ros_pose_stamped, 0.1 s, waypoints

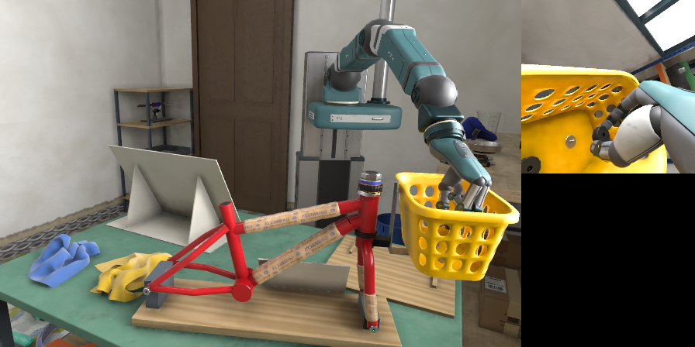R 836 26 996, 6 -21 -98, 95 31 -1, 10, tips 15 29 124, 15 62 125, 7 45 62. Base. Camera 1439 -322 1234, -97 2 -26, 2 100 2
pose: {position: {x: 0.8360, y: 0.0258, z: 0.9958}, orientation: {x: 0.584, y: 0.804, z: -0.067, w: 0.086}}
gripper: {position: 0.0097}
thumb: {thumb_x: 0.0151, thumb_y: 0.0287, thumb_z: 0.1235}
index: {index_x: 0.0154, index_y: 0.0620, index_z: 0.1248}
middle: {middle_x: 0.0068, middle_y: 0.0448, middle_z: 0.0624}
base: {forward: 0.0000, left: 0.0000, turn_left: 0.000}

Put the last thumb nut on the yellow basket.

pose: {position: {x: 0.8359, y: 0.0270, z: 0.9900}, orientation: {x: 0.584, y: 0.804, z: -0.065, w: 0.088}}
gripper: {position: 0.0000}
thumb: {thumb_x: 0.0161, thumb_y: 0.0386, thumb_z: 0.1208}
index: {index_x: 0.0164, index_y: 0.0529, index_z: 0.1217}
middle: {middle_x: 0.0068, middle_y: 0.0448, middle_z: 0.0623}
base: {forward: 0.0001, left: 0.0000, turn_left: 0.000}
